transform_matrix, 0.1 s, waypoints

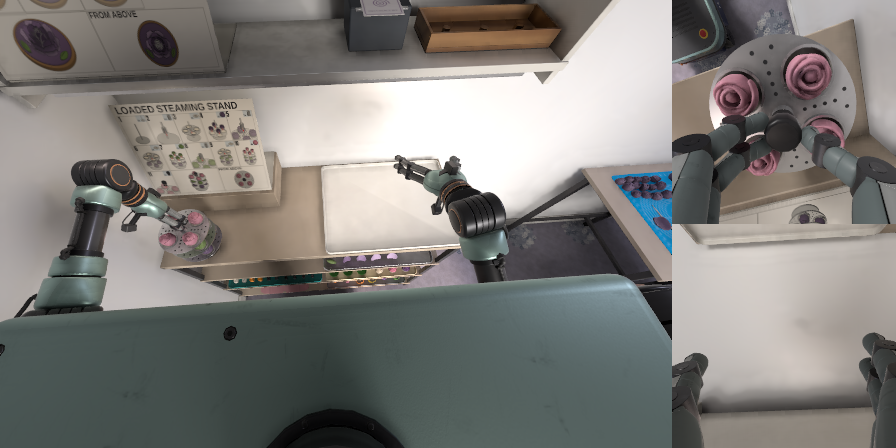R 500 -269 1199, 91 0 -42, 0 100 0, 126, tips 0 -75 146, 12 74 147, -12 74 147. L 454 474 1033, 0 0 -100, 36 93 0, 23, tips 0 22 146, 12 -21 147, -12 -17 146. Base. Camera 115 -4 1658, 43 -3 -90, -7 -100 0
right matrix: -0.424 -0.002 0.906 0.500 -0.002 1.000 0.001 -0.269 -0.906 -0.002 -0.424 1.199; gripper: 0.126; thumb: 0.000 -0.075 0.146; index: 0.012 0.074 0.147; middle: -0.012 0.074 0.147
left matrix: -0.934 0.358 0.002 0.454 0.358 0.934 0.000 0.474 -0.002 0.000 -1.000 1.033; gripper: 0.023; thumb: 0.000 0.022 0.146; index: 0.012 -0.021 0.147; middle: -0.012 -0.017 0.146
base: 0.000 0.000 0.000

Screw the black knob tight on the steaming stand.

right matrix: -0.424 -0.002 0.906 0.500 -0.001 1.000 0.001 -0.269 -0.906 -0.001 -0.424 1.199
left matrix: -0.930 0.367 -0.002 0.453 0.367 0.930 -0.001 0.475 0.002 -0.002 -1.000 1.033; gripper: 0.025; thumb: 0.000 0.023 0.146; index: 0.012 -0.022 0.146; middle: -0.012 -0.019 0.146
